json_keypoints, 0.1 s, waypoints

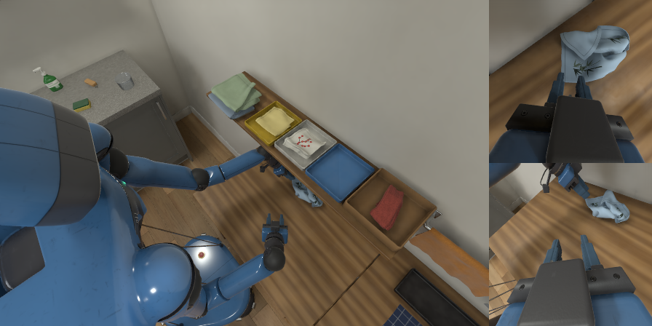R 453 -151 166, 58 59 -56, 71 -70 0, 40. L 697 -12 59, 40 -45 -80, -75 -67 0, 26. Base. Camera 205 -392 1138, 28 47 -84, 78 -62 -9
{"right": {"points": [383.2, -221.9, 233.9, 431.6, -130.3, 166.4, 473.9, -172.2, 166.2]}, "left": {"points": [649.3, 42.5, 154.9, 680.3, -26.9, 59.3, 714.5, 3.6, 59.2]}, "base": [0.0, 0.0, 0.000]}

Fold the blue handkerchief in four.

{"right": {"points": [383.1, -221.8, 233.9, 431.9, -130.5, 166.2, 474.1, -172.6, 166.0]}, "left": {"points": [653.7, 36.6, 147.1, 685.4, -32.5, 51.5, 719.2, -1.5, 51.3]}, "base": [0.1, -0.1, 0.000]}
